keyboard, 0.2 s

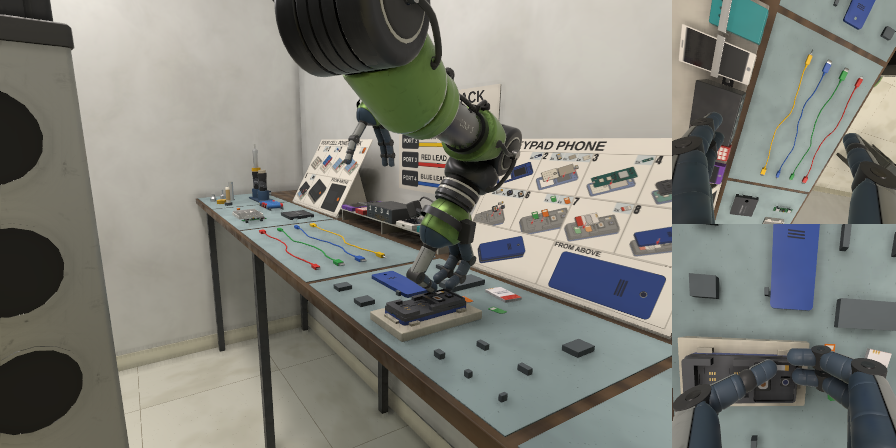R 159 246 625, -3 98 21, 81 -10 58, 12, tips 0 -16 130, 12 12 130, -12 15 131. L 83 62 1046, -7 100 -7, -73 -10 -67, 126, tips 0 75 145, 12 -74 147, -12 -74 147. Base. Camera 280, 0 21 98, 100 2 0

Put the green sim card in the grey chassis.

R> z2 thumb 0 0 -1
